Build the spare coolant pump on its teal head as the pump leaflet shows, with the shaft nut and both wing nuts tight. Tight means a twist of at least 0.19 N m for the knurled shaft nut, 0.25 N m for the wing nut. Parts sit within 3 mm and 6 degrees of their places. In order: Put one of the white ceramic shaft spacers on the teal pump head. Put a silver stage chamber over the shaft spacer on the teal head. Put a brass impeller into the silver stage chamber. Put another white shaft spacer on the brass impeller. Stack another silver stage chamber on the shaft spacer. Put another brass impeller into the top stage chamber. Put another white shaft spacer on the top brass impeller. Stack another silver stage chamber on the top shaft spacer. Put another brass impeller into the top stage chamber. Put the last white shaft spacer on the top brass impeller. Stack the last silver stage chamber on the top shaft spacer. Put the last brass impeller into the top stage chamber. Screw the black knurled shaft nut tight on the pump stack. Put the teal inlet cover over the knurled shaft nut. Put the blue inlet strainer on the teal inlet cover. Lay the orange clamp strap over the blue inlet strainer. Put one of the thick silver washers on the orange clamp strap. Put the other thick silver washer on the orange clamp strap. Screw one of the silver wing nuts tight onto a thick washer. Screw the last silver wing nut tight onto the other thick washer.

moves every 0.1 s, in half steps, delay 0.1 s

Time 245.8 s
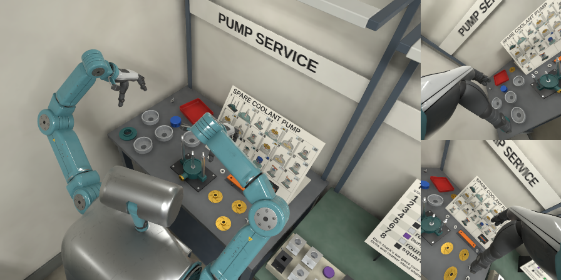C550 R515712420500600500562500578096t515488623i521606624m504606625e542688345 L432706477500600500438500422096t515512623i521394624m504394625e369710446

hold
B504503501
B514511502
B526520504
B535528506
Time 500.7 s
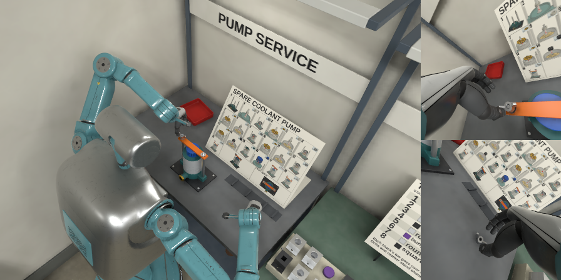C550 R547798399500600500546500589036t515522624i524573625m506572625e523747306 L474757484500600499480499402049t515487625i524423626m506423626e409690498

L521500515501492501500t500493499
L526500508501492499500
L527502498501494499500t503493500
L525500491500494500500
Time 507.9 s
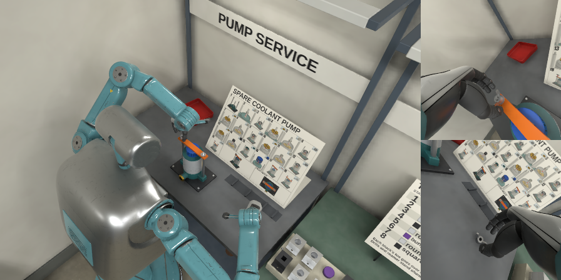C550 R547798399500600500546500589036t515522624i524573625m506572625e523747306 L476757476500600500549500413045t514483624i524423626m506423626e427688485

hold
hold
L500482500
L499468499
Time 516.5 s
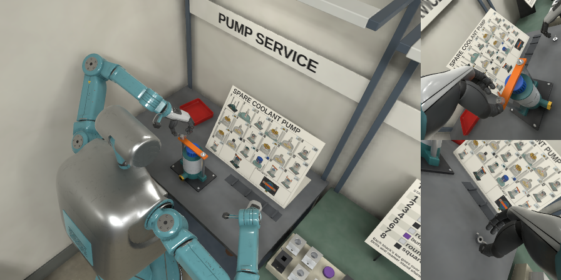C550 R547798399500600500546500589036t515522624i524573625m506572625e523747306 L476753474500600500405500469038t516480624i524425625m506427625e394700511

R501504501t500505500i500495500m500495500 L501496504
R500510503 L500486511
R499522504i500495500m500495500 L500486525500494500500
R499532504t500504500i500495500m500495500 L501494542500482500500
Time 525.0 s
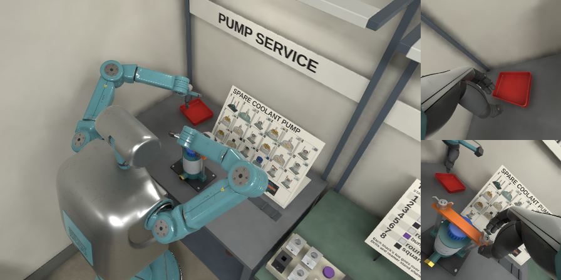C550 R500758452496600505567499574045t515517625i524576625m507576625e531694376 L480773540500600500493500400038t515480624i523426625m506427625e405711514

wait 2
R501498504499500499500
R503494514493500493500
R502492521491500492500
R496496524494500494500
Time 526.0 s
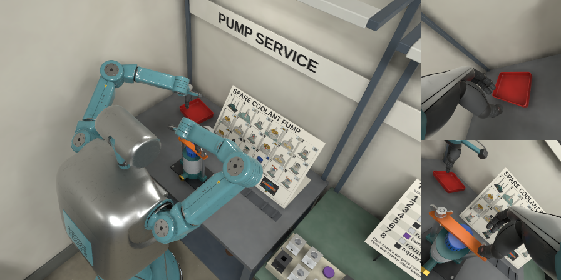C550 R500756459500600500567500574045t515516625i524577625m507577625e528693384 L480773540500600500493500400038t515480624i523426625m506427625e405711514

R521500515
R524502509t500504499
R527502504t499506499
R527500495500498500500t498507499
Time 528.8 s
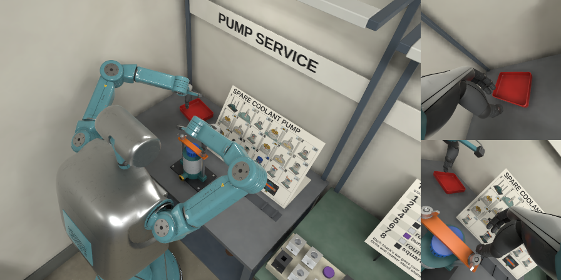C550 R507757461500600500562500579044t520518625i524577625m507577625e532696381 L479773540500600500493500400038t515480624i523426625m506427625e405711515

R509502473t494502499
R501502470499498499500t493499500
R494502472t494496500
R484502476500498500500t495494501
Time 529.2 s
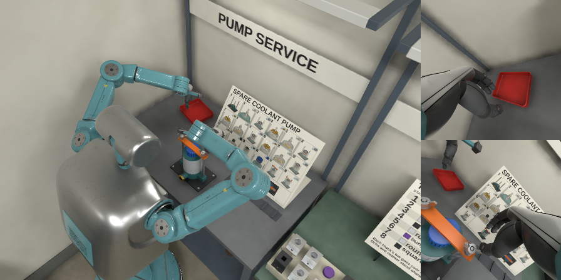C550 R508757456500600500562500579038t515524623i524577625m507577625e534697376 L480773540500600500493500400038t515480624i523426625m506427625e405711515

R477502483t497493501
R473502491500498500500t499492501
R473500499t501492501e486486512
R475500506t503493500e485486516
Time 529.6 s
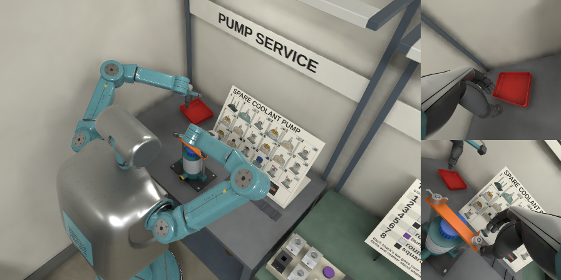C550 R504757453500600500561500579043t511519624i524577625m507577625e533696375 L480773540500600500493500400038t515480624i523426625m506427625e405711514

R476500513500498500500t504495500e486490523
R481500520t505497500e489494526
R489500526t505500500
R498500528t505502500
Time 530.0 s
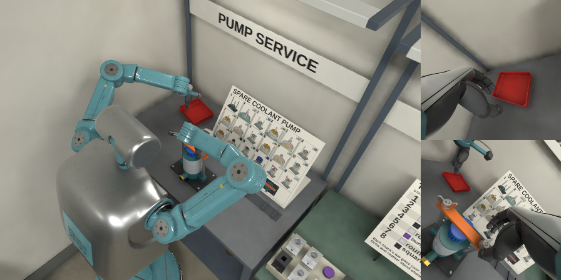C550 R499757456500600500560500580050t512512624i524577625m507577625e530693379 L480772540500600500493500400038t515480624i523426625m506427625e405711514

R505500527t505504500
R510500524500498500500t504505500
R517500520t504506500
R523500514t503507500
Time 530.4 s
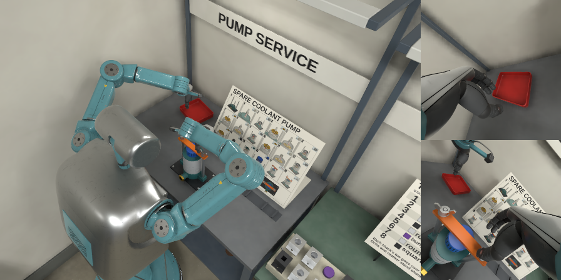C550 R500757461500600500559500581051t516511624i524577625m507577625e530694383 L480773540500600500493500400038t515480624i523426625m506427625e405711514

R526500508t502508500
R527500501t500509500
R527500492500498500500t498509500
R524500484t496507499
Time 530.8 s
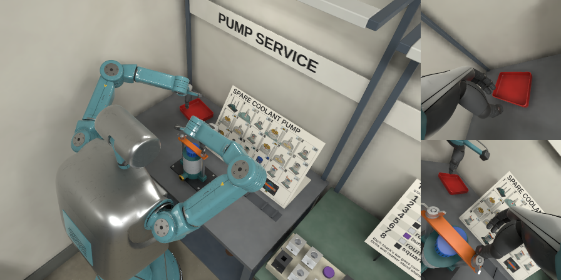C550 R505757462500600500559500581046t520516625i524577625m507577625e531696383 L479773540500600500493500400038t515480624i523426625m506427625e405711514

R518502476t495505499
R512502473t494502499
R507502476500498500500t494499500
Rt494496500
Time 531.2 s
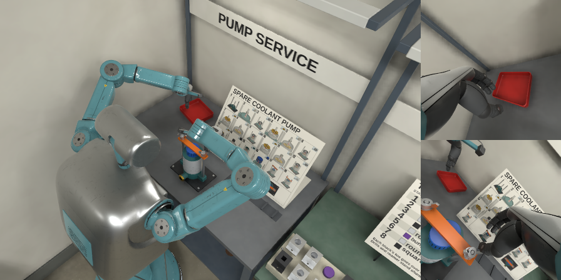C550 R508757458500600500558500581038t517524623i524577625m507577625e534697377 L480773540500600500493500400038t515480624i523426625m506427625e405711514

R500502494t496494501
Rt497493501
Rt498492501
Rt499492501
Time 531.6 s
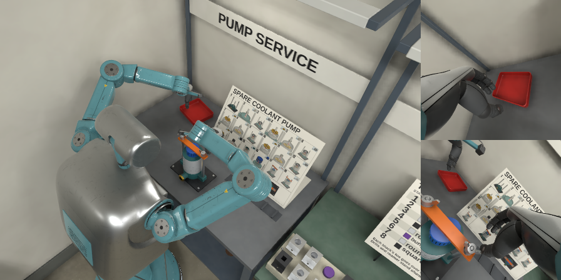C550 R508757457500600500558500582041t513521624i524577625m507577625e535698376 L480773540500600500493500400038t515480624i523426625m506427625e405711514

R499500496t500493500
R493500487t500494500
R486500480t501494500e494490489
R480500481500498500500
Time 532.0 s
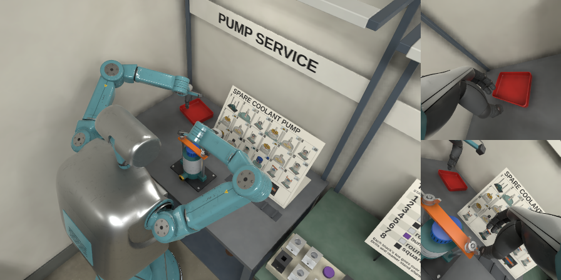C550 R508757455500600500558500582045t513517624i524577625m507577625e535698375 L480773540500600500493500400038t515480624i523426625m506427625e405711514

R476500488t502495500
R473500496
R473500505t503499500
R478500512500498500500t503502500
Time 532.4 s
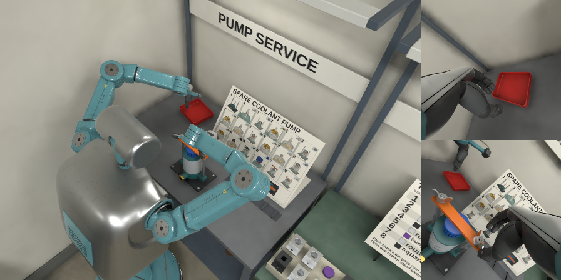C550 R503757453500600500557500582050t514512624i524577625m507577625e533696375 L480772540500600500493500400038t515480624i523426625m506427625e405711514

R480500517t501504500
R485500521t500504500
R492500526
R500500525500498500500
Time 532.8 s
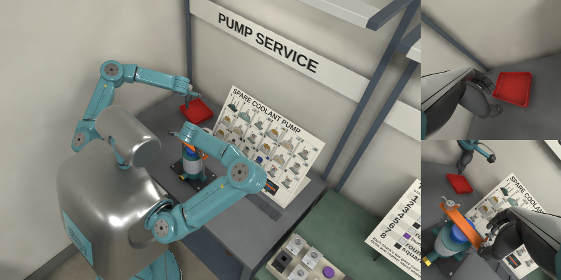C550 R499757457500600500556500583047t515515624i524577625m507577625e531694380 L480773540500600500493500400038t515480624i523426625m506427625e405711514

R503500520t500501500
R493500507
R486500492
R490500470
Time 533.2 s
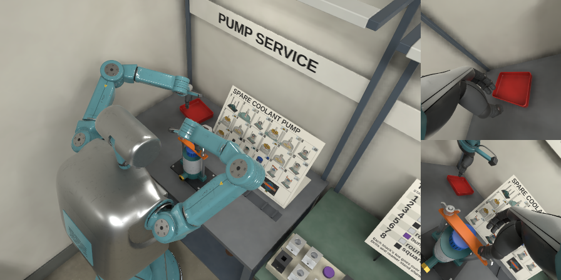C550 R498757460500600500555500583046t515516624i524577625m507577625e530695383 L480773540500600500493500400038t515480624i523426625m506427625e405711514

R504500459
R522500463e515502456
R531500474
R520500486
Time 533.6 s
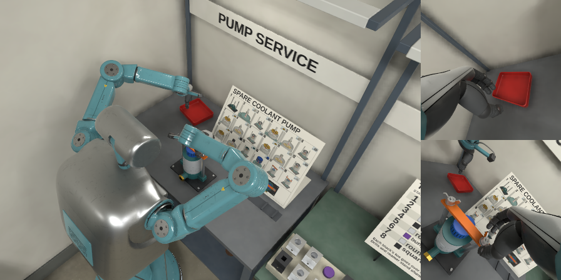C550 R500757453500600500556500583045t515516624i524577625m507577625e532695377 L480772540500600500493500400038t515480624i523426625m506427625e405711514

hold
R500500500
hold
hold
R524500518
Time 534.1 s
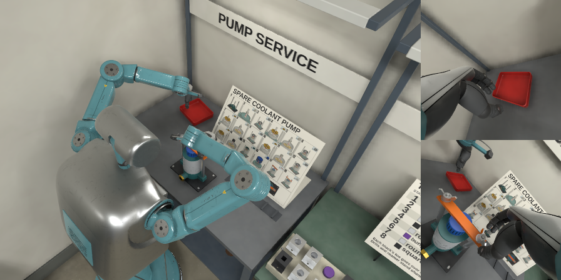C550 R502757452500600500556500583045t515516624i524577625m507577625e533695374 L480773540500600500493500400038t515480624i523426625m506427625e405711514

R544500532
R533500521
R504500499t501507500
R484498488t501507500
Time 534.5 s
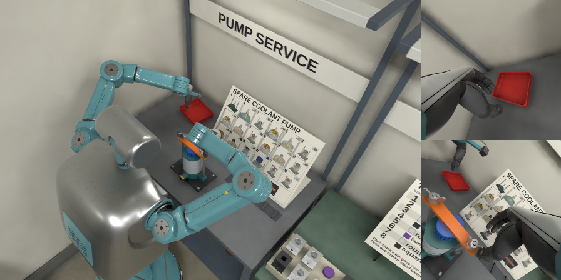C550 R507757455500600500555501583050t514512624i524577625m507577625e535698374 L480773540500600500493500400038t515480624i523426625m506427625e405711514

R479500488
R476502496t500501500
R475500503t500499500
R476500510
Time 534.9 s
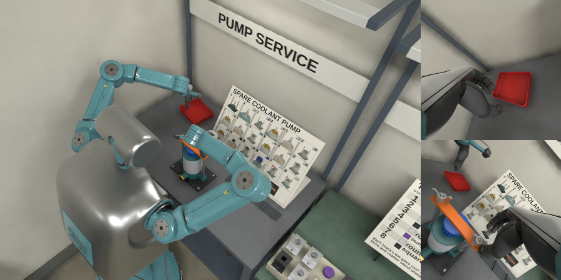C550 R503757453500600500556500583043t515518624i524577625m507577625e534696375 L480773540500600500493500400038t515480624i523426625m506427625e405711514

R480500514t500499500e485488521
R486500520
R493500524
R500500525
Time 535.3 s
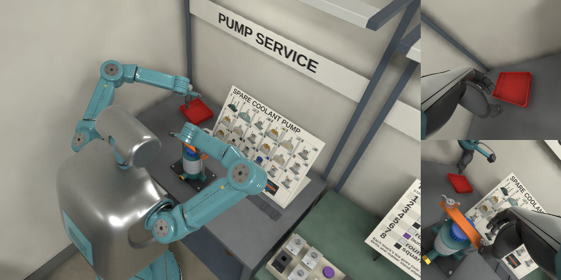C550 R499757456500600500556500583045t515517625i524577625m507577625e531694379 L480773540500600500493500400038t515480624i523426625m506427625e405711514

R503500523
R495500511
R486500497
R488500475t501504500
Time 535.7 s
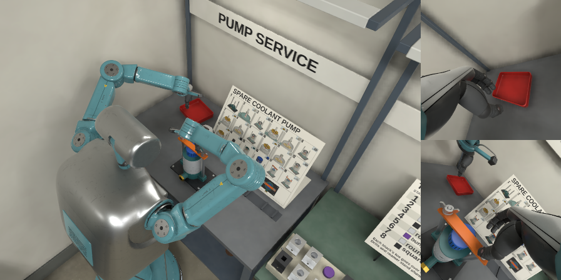C550 R499757460500600500556500583048t514514625i524577625m507577625e530695383 L480772540500600500493500400038t515480624i523426625m506427625e405711514

R501500459t501502500
R518500459t501500500
R529500470t500499500
R522500485
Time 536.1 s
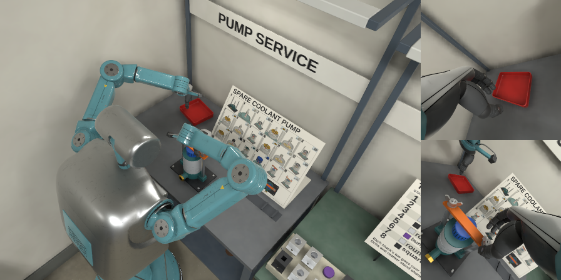C550 R499757454500600500556500583044t515517625i524577625m507577625e532695378 L480772540500600500493500400038t515480624i523426625m506427625e405711514

R510500496
hold
hold
hold
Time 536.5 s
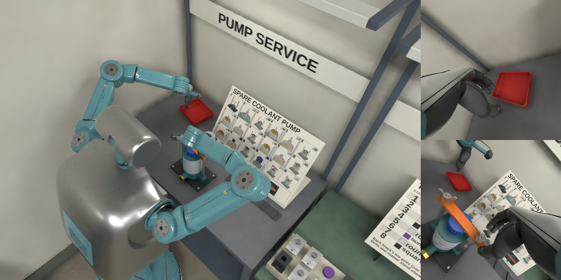C550 R502757452500600500556500583045t515517625i524577625m507577625e534696374 L480773540500600500493500400038t515480624i523426625m506427625e405711514

R496500499500510500500t500505500i500495500m500495500e486486509
R490502499500522500500
R490502499500526500500t500505500i500495500m500495500
R490502499500526500500t500505500i500495500m500495500
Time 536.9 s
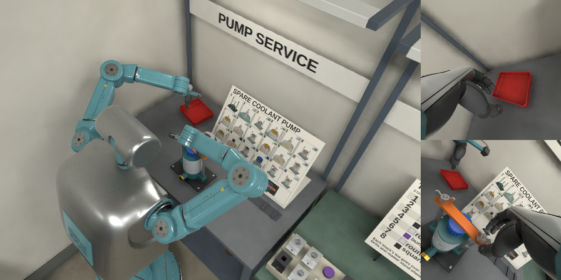C550 R500758451500600500564500577037t515521625i524572625m507572625e531694376 L480772540500600500493500400038t515480624i523426625m506427625e405711514

R493504499500526500500t500504500i500495500m500495500
R494504500500524500500t500505500i500495500m500495500
R497504500500516500500t500505500i500495500m500495500
Rt500505500i500495500m500495500
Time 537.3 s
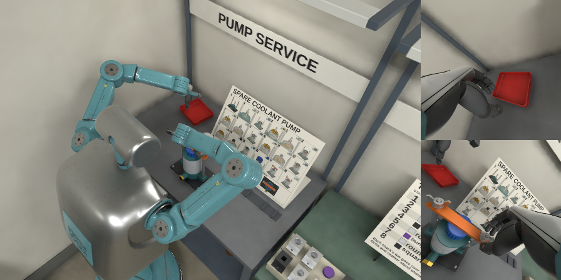C550 R499758451500600500576500565026t516526625i524566625m507566625e527691381 L480773540500600500493500400038t515480624i523426625m506427625e405711514

R500500500t500505500i500495500m500495500
Rt500505500i500495500m500495500
Rt499505500i500497500m500495500
Rt499505500i500500499m500494500
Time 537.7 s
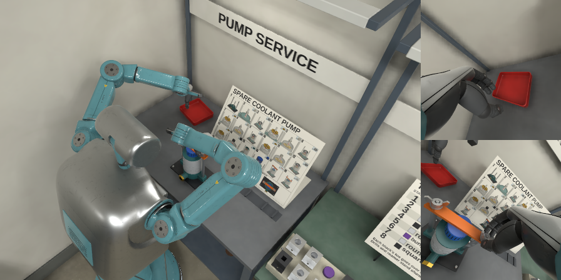C550 R499758451500600500577500564014t516532625i524561626m507560626e527690382 L480773540500600500493500400038t515480624i523426625m506427625e405711514

Rt500506500i500501500m500499500
Rt501512496i499492498m499494497
Rt502522491i498486496m499489494
R500500500500504500500t503523489i497485495m499487493
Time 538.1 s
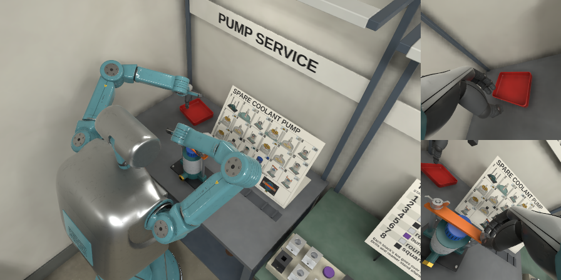C550 R499758451500600500577500564010t515535625i524561626m507559626e527690382 L480773540500600500493500400038t515480624i523426625m506427625e405711514

R500500500500526500500t503524490i497486495m499487494
R500500500500552500500e457476539
R500500500499566499500
R500500500499568499500e463494553
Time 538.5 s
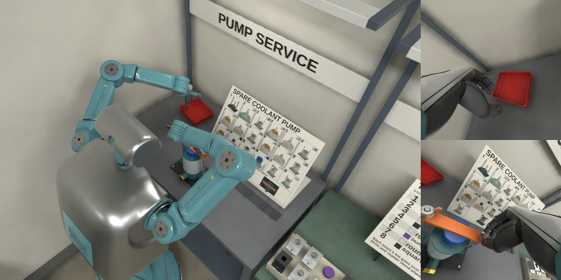C550 R499758452500600500590500543008t515535624i524559625m507558625e523688386 L480773540500600500493500400038t515480624i523426625m506427625e405711514

R501500499500568500500e477510553
R501500499500568500500
R500500497500568500500t503527489m499487494
R500500497500568500500t504530487i497486495m498486493
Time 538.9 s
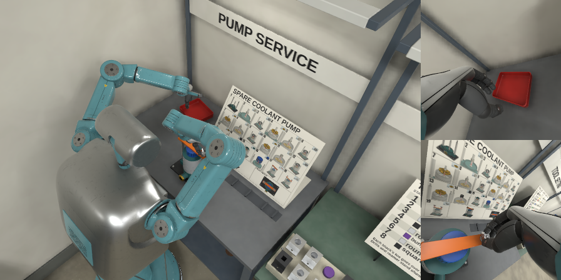C550 R499758452500600500600500494008t515535624i524558625m507558625e516688397 L480773540500600500493500400038t515480624i523426625m506427625e405711514

R501500499500566500500t504533485i496484494m498484492
R501500499499566499500t505534483i496484493m498483491
R501500496499568499500i497484493e476506527
R501500496500564500500
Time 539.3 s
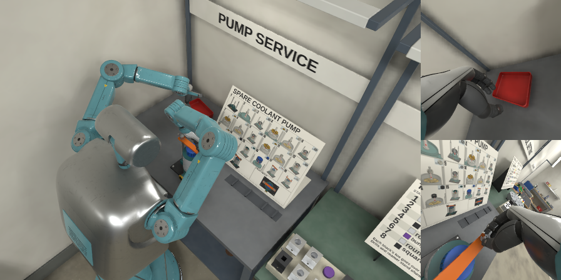C550 R499759452500600500585500448007t516535624i523558625m502555625e510689404 L480773541500600500493500400038t515480624i523426625m506427625e405711514

R500498494500540500500
Rt498531484m504488493
R500498494499502501500
Rt496531484
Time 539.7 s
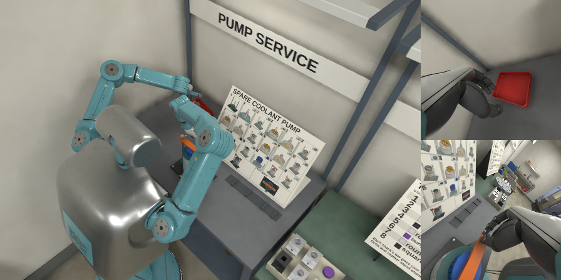C550 R499759452501600500570500429003t521537624i525557625m503553624e508691408 L480773541500600500493500400038t515480624i523426625m506427625e405711514

hold
R501498496500498500500t496516494i497492497m501494497
R503498494500496500500t499500500i499500500m499500500
Rt500499500i500501500m499501500
R501500496500500500500t500499500i500501500m500502500
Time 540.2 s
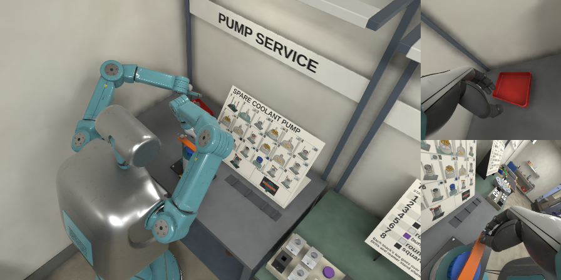C550 R499759452500600500570500429005t522536624i525558625m504554624e508691408 L480773541500600500493500400038t515480624i523426625m506427625e405711514

R500494497t499500499i500502500m500503500
R500484497t499500499i500503500m500503500
R500476497t496494500i500509500m500510501
R500474500t494487500i500513500m501516501
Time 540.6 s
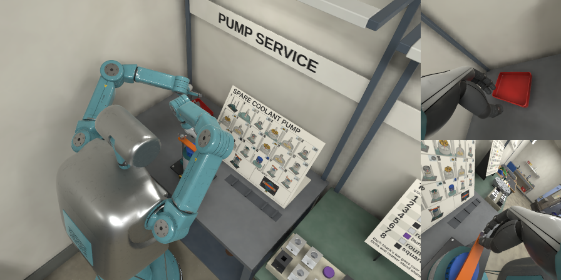C550 R499757451501600500570499429011t522533624i525560625m503556624e508690407 L480773540500600500493500400038t515480624i523426625m506427625e405711514

R500480503i499510500m502514501
Rm503508500
R500498500t498498500i499502500m502503500
hold
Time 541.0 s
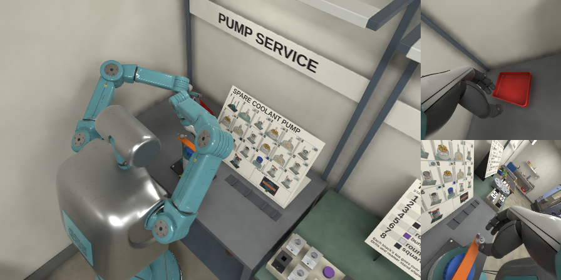C550 R499753452500600500570500429036t517521624i524572625m505572625e507689406 L480773540500600500493500400038t515480624i523426625m506427625e405711514

hold
R500500500500458500500
R500500500499414501500e522486463
R500498497499394501500
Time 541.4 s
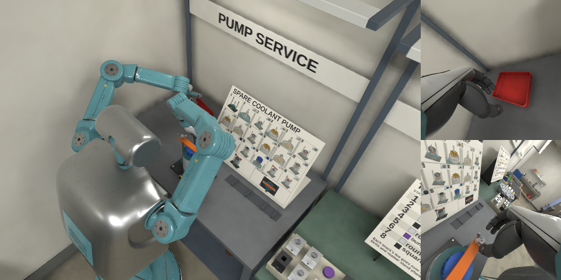C550 R499753452500600500583500445038t515520624i524573625m506573625e508688405 L480773541500600500493500400038t515480624i523426625m506427625e405711514

R501498499500394500500
R500500500501394501500e555504437
R500500500501394501500
R500500500500396500500
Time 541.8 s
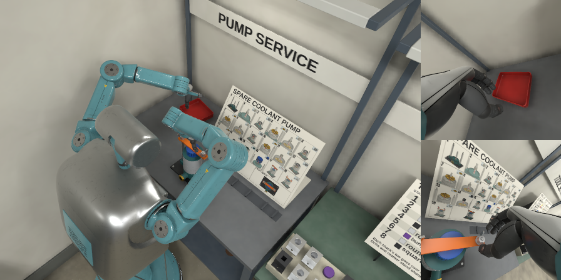C550 R499753451500600500598500520038t515520624i524573625m506573625e517687393 L480773540500600500493500400038t515480624i523426625m506427625e405711514

R501500499500396500500e572540425
R501500499500394500500
R501500499500394500500
R501500499499394501500e560570435
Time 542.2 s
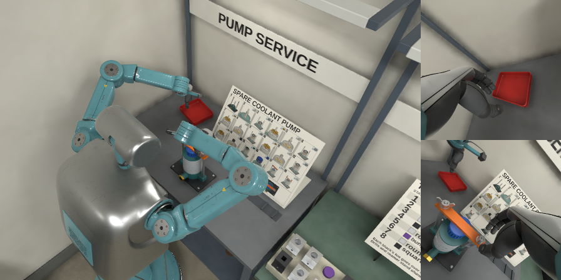C550 R499753451501600500556500583038t515520624i524573625m506573625e532695378 L480773540500600500493500400038t515480624i523426625m506427625e405711515

R500500500499394501500
R501500501500394503500
R503506500500402503500
R503522500501438501500
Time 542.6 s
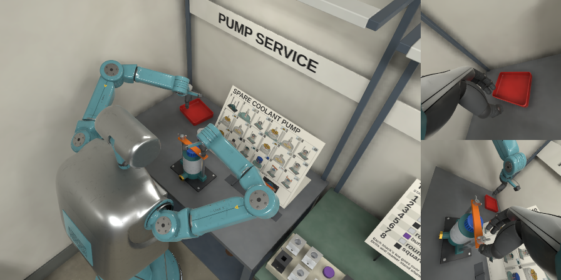C550 R499753451500600500483500599038t515520624i524573625m506573625e543710368 L480773540500600500493500400038t515480624i523426625m506427625e405711514

R500538500500476500500e507522501
R497530500e504508499
hold
hold
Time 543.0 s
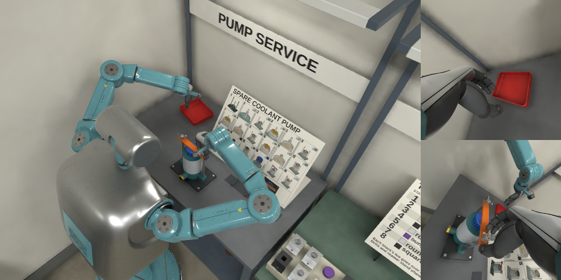C550 R499758451500600500465500594038t515520624i524573625m506573625e546717367 L480772540500600500493500400038t515480624i523426625m506427625e405711514

hold
hold
Rt500505500i500496500m500495500
hold
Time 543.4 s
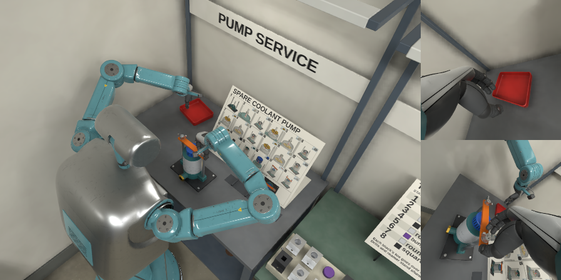C550 R499758451500600500465500594037t515521624i524573625m506573625e546717368 L480773540500600500493500400038t515480624i523426625m506427625e405711514

Ri500495500m500495500
Rt500504500i500495500m500495500
Ri500495500m500495500
Rt499503500i500495500m500495500
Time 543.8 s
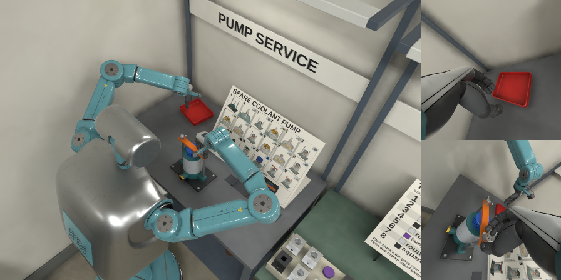C550 R499758451500600500465500594025t516526624i524567625m506566625e546717368 L480773540500600500493500400038t515480624i523426625m506427625e405711514

Rt499503500i500495500m500495500
Rt500504500i500495500m501500500
Rt500504500i500495500
Rt500504500i500495500
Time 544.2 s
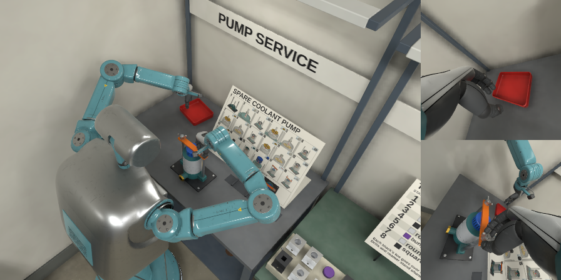C550 R499758451500600500465500594017t515530624i524561625m507563626e546717368 L480773540500600500493500400038t515480624i523426625m506427625e405711514

Rt500504500i500499500
Rt500504501
Rt500504500
Rt500505500
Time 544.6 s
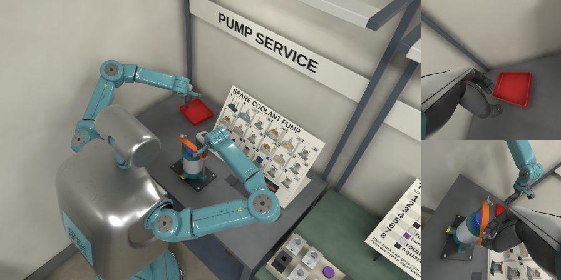C550 R499758451500600500465500594013t515535625i524560626m507564626e546717368 L480773540500600500493500400038t515480624i523426625m506427625e405711514

Rt500506498i499496499m499496499
Rt501516494i498490497m499491497
Rt503526488i497485494m499486494
Rt503529486i497484493m499485493
Rt503529486i497484493m499485493
Rt503530485i497484493
Rt504531484i497484493m499483492
hold
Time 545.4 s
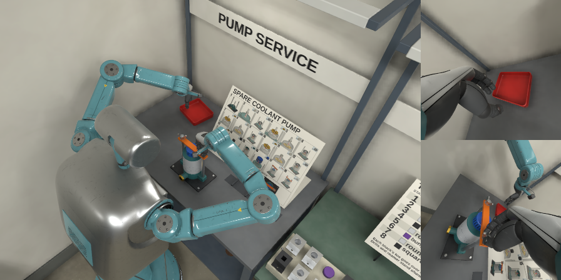C550 R499759451500600500465500594007t515538624i524557625m506562625e546717368 L480772540500600500493500400038t515480624i523426625m506427625e405711514

Rm500483492
Ri497486494
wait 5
Rt501530485
R501498501500514500500
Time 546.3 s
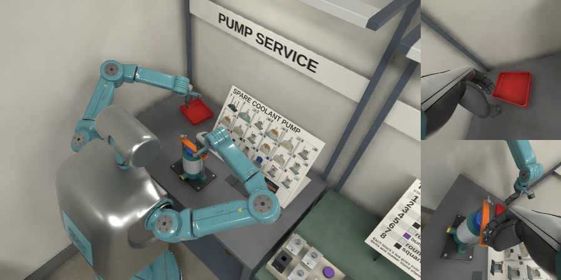C550 R499759451500600500465500594005t516539624i525556624m505562625e546717367 L480772540500600500493500400038t515480624i523426625m506427625e405711514

R501500501500540500500
R500500503500560500500
R503500503500568500500e479454513
R503498503500570500500
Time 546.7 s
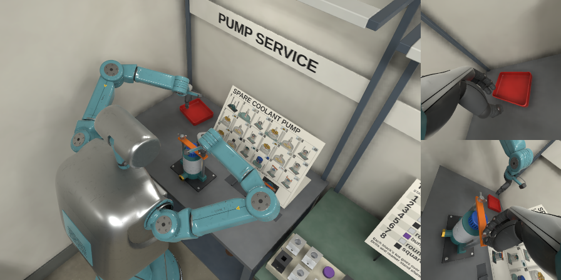C550 R499759451500600500495500600005t514539624i525554624m505562625e544714368 L479772540500600500493500400038t515480624i523426625m506427625e405711514

R504498501500570500500
R504500501500570500500
R504500501500570497500
R506500500500570497500e458452549
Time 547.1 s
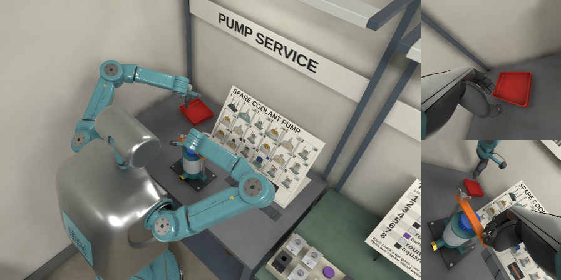C550 R498759451499600500543500590004t514539623i525554624m505563625e539704374 L479772540500600500493500400038t515480624i523426625m506427625e405711514

R507498498500570500500
R507498498500570500500t505530485m500482491
R507500498499570499500
R508500497499570499500e453472549
